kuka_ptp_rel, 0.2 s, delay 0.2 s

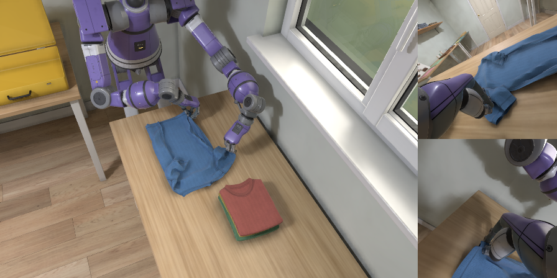R joints 56 10 -56 103 47 -77 -22, 367 122 837, 0 -1 -100, 6 100 -1, 0, tips 14 40 123, 22 52 126, 2 50 125, -13 47 121. L joints 77 24 -29 49 69 -77 -64, 625 208 853, -1 1 -100, -42 91 2, 0, tips 14 -44 124, 22 -52 126, 4 -50 125, -13 -49 121. Torso joints 444. Base. Camera 1406 -272 2013, -57 27 -77, 39 92 3

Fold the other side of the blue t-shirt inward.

R: PTP_REL {A1 -0.02, A2 0.05, A3 0.03, A4 0.05, A5 0.03, A6 0.01, A7 -0.02}
L: PTP_REL {A1 -0.01, A2 -0.01, A3 -0.03, A4 0.06, A5 -0.02, A6 0.00, A7 0.07}
L: GRIP(0.2)
L: SET_thumb({thumb_x 0.9, thumb_y -3.0, thumb_z -2.8})
L: SET_index({index_x -0.1, index_y 2.0, index_z -1.1})
L: SET_middle({middle_x 0.2, middle_y 1.8, middle_z -0.1})
